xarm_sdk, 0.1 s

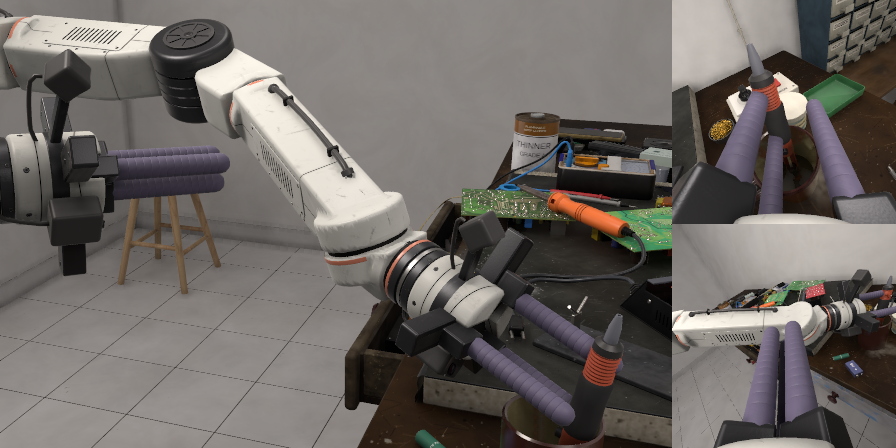R 632 -93 1176, 69 72 -6, 66 -60 45, 10. L 945 -115 1031, 84 -48 -25, -49 -87 3, 47. Camera 928 -655 1347, -30 90 -33, 95 32 0
right.set_servo_cartesian([631.9, -93.3, 1176.5, 97.5, -62.8, 129.4])
right.set_gripper_position(72)
left.set_servo_cartesian([944.6, -115.1, 1031.5, 173.1, -75.3, -22.7])
left.set_gripper_position(347)

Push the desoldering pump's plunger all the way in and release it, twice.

right.set_servo_cartesian([631.8, -93.2, 1176.5, 97.6, -62.8, 129.3])
left.set_servo_cartesian([940.1, -112.1, 1034.4, 173.2, -75.3, -22.9])
